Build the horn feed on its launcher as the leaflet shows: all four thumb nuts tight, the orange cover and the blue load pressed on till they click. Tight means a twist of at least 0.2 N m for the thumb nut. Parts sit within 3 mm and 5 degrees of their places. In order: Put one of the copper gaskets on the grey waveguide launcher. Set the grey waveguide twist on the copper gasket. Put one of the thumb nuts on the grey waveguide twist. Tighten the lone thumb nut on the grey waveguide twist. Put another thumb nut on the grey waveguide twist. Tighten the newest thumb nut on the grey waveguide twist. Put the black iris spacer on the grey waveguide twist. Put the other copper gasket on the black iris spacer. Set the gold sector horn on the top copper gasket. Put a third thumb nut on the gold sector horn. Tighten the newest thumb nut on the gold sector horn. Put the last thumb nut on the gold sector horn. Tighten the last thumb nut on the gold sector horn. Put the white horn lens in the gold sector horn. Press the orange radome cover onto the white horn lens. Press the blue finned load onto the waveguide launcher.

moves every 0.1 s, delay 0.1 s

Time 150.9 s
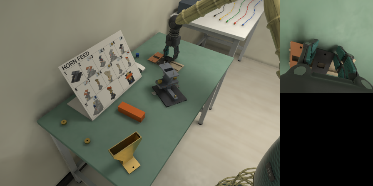C545 R554690533500600500580500440057e632559476

R500500500
hold
R501501500
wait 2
R503488495500497500500
R507473489500493500500e501476482
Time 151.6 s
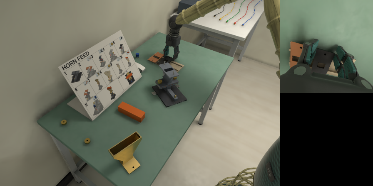C545 R555689532500600500581500441057e633558475

R511459481500488500500e498461467
R514453472500483499500e499456460
R516451465500481499500e502457457
R515451462500480500500e502461457
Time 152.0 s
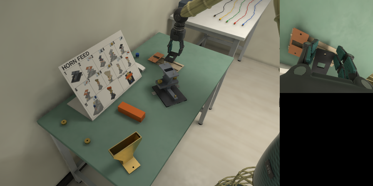C545 R561671524500600500592500461057e634539457

R510454459500478500500e500466458
R503459457500477499500e496471458
R494465456500477499500e489476459
R488472457499476499500e484480459
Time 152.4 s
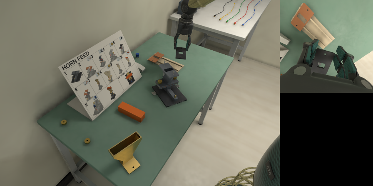C545 R562653504500600501600500493057e632524435

R481479459499476500500e479483458
R477485459498478500500e475486456
R474485456499480500500e472489454
R475485457500482500500e473491456
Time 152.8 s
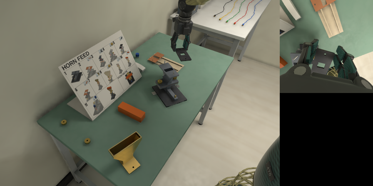C545 R553645486500600500597500526057e622517415

R480488466499485500500e484494470
R486493478499489500500e496497486
R493497489
hold
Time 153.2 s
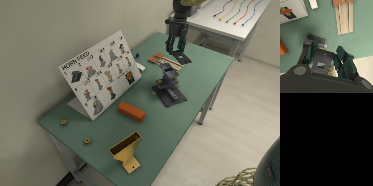C545 R547641476500600500591499541057e618515406

hold
hold
R500500500499499500500
hold
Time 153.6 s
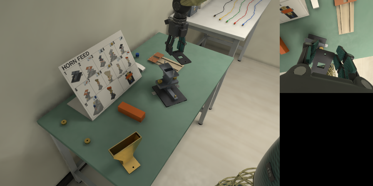C545 R547641475500600500591500542057e619515406

R500499500500500500500
hold
hold
hold
